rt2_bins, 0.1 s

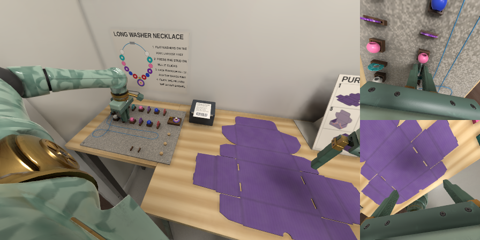R 467 -162 175, 0 0 -100, 0 -100 0, 110. L 367 566 25, -4 10 -99, -91 -42 0, 12. Base. Head 38 42. Camera 148 52 453, 58 46 -67, 62 -79 0

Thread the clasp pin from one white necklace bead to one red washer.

0 128 128 128 128 128 128 0 128 128 128 128 128 128 255 128 128 128 128 128
